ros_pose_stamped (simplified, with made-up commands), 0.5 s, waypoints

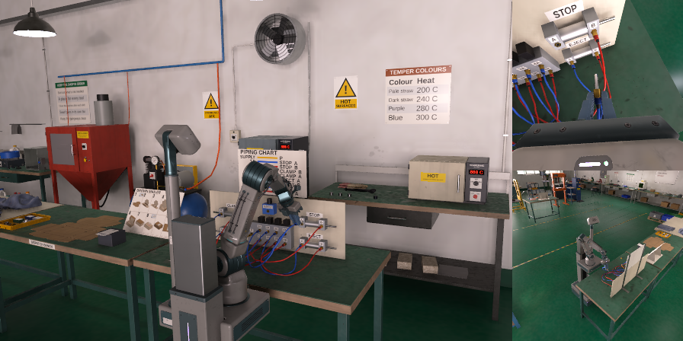R 497 -103 1060, 48 -14 -87, -27 -96 0, 14. Base. Camera -1289 -938 1625, 85 50 -16, 50 -86 -3
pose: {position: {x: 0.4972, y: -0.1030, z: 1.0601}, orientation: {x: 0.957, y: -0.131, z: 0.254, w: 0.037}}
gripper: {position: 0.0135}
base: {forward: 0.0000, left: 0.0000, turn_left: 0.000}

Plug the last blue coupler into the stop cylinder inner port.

pose: {position: {x: 0.5993, y: -0.0474, z: 1.0081}, orientation: {x: 0.967, y: -0.003, z: 0.257, w: 0.001}}
gripper: {position: 0.0003}
base: {forward: 0.0000, left: 0.0000, turn_left: 0.001}
